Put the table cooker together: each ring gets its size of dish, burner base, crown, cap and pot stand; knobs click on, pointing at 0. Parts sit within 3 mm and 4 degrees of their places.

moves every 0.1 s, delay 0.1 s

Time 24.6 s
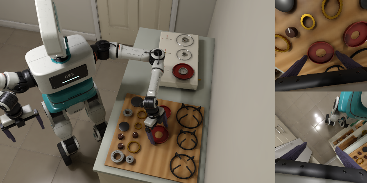C553 R369792409500600500586500551128e299727438 L530854442523596483557500582128e525783528

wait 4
L500500500500500500493
hold
hold
L500491501
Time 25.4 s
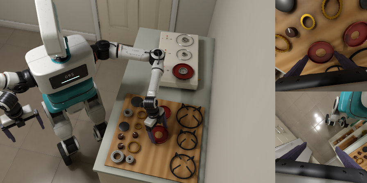C553 R369792409500600500586500551128e299726438 L530854442524596483557500582115e525783528

L501481503
L504476513500499500500
L507478526500497500500
L511483538500494500500
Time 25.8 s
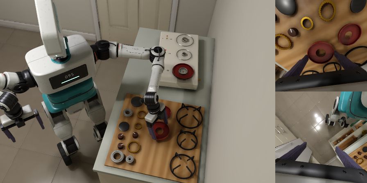C553 R369792409500600500586500551128e299726438 L531848445524596484557500582115e525781531

L513488547501491500500
L514490550500490501500
L514490551500489501500
L514490551501489500500
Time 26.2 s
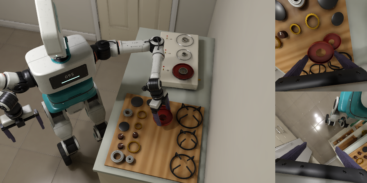C553 R369792409500600500586500551128e299727438 L536841464525596486547501589115e524779549

L514490550501488500500
L514490550501487500500
L514490551501487500500
L514490551501487500500
